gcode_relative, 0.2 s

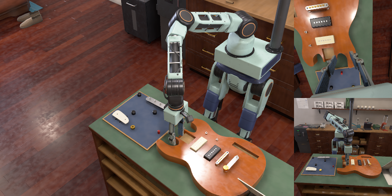R 625 71 958, -1 1 -100, 99 11 -1, 52. Base. Camera 1390 715 2097, -51 -54 -67, -68 73 -7

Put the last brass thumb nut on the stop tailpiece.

G91 G1 X5.5 Y-46.8 Z-2.5 A0.1 B-0.2 C6.2 S52.1
